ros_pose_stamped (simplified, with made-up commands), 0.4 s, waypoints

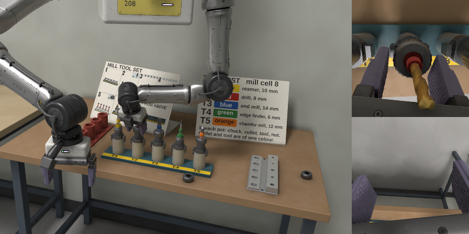R 481 -270 240, 1 0 -100, -25 -97 -1, 94. L -9 -16 139, -31 26 -91, 64 77 0, 50. Base. Camera 1295 -259 736, -89 27 -38, 27 96 6
right_pose: {position: {x: 0.4815, y: -0.2701, z: 0.2399}, orientation: {x: -0.992, y: 0.128, z: -0.003, w: 0.002}}
right_gripper: {position: 0.0940}
left_pose: {position: {x: -0.0086, y: -0.0162, z: 0.1394}, orientation: {x: -0.333, y: -0.920, z: -0.070, w: 0.196}}
left_gripper: {position: 0.0500}
base: {forward: 0.0000, left: 0.0000, turn_left: 0.000}

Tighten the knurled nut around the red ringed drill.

right_pose: {position: {x: 0.4814, y: -0.2702, z: 0.2400}, orientation: {x: -0.992, y: 0.128, z: -0.003, w: 0.002}}
left_pose: {position: {x: -0.0050, y: -0.0080, z: 0.1394}, orientation: {x: 0.027, y: -0.978, z: 0.005, w: 0.208}}
left_gripper: {position: 0.0350}
base: {forward: -0.0001, left: -0.0001, turn_left: 0.000}
